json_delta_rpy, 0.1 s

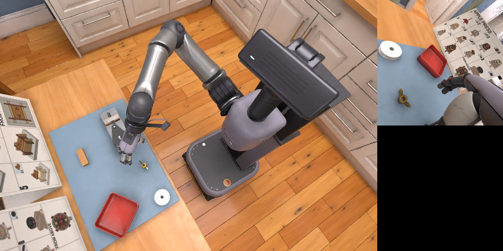R 472 -99 919, 0 0 -100, 85 52 0, 74, tips 12 -4 104, 20 83 105, 6 82 105, -8 34 55. Base. Camera 442 142 1640, -23 -31 -92, -87 49 6

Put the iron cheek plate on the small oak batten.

{"arm": {"position": {"x": 5.3, "y": -14.3, "z": -0.9}, "rotation": {"roll": 0.0, "pitch": -0.1, "yaw": -0.6}, "grip": 0.93}}
